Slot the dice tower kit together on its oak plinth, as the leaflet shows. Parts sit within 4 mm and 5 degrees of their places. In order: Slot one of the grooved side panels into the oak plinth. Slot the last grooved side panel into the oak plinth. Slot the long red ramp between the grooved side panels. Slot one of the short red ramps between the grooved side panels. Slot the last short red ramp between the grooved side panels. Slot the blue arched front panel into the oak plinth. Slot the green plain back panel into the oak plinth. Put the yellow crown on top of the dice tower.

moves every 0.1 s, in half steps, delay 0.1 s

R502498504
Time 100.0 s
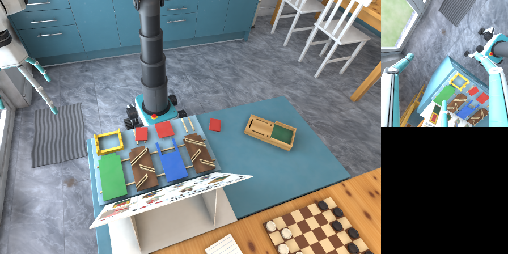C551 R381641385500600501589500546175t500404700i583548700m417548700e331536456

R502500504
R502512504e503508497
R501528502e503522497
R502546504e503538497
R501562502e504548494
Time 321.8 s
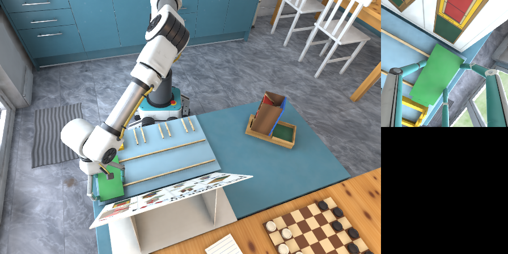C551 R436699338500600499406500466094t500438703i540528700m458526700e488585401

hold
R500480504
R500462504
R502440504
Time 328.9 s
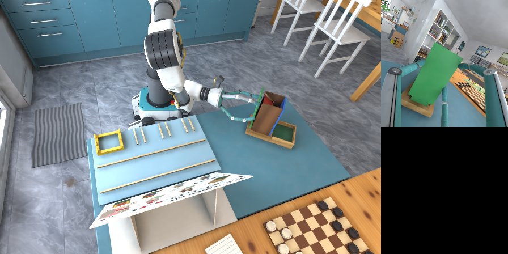C551 R578669415593493465465498406092t500435703i539524700m461524699e485597400

R496492500504500498500
R495492498507500497500
R494492496510500493500
R494494496512500493500
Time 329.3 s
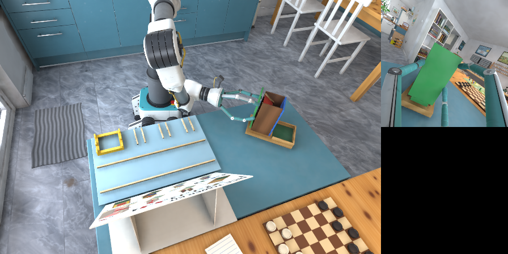C551 R577668414593493465465502406092t500435703i539524700m460524699e484596400

R495496498510500493500
R496498500507500495500
hold
hold
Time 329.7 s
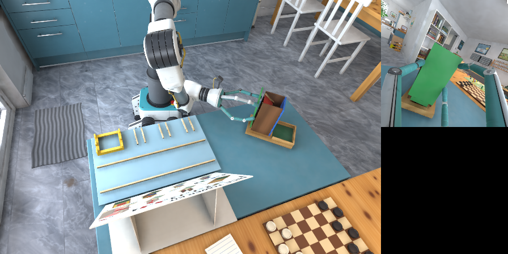C551 R577668414593492465465507407092t500435703i539524700m460524699e484597400

hold
R501494502
hold
R501496502502502499500
R501502502
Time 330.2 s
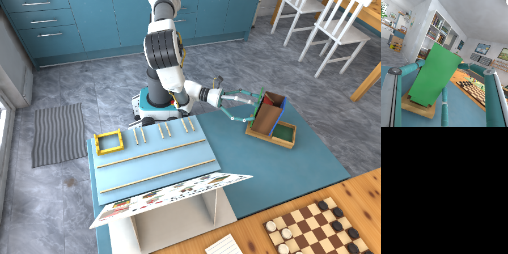C551 R577668414593492464465507407092t500435703i539524700m460524699e484597400

R500504500
R498502496498500501500
R500500500494500502500
R503500507492500506500
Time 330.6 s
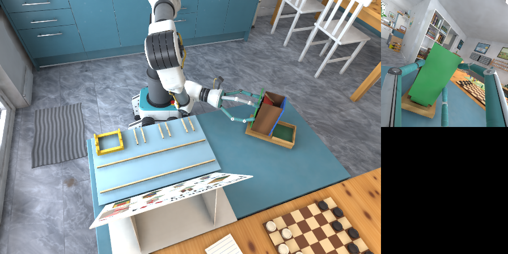C551 R577669413593492464464507407092t500435703i539524700m460524699e485597400

R505500511490500507500
R506500513490500507500
hold
R503498507
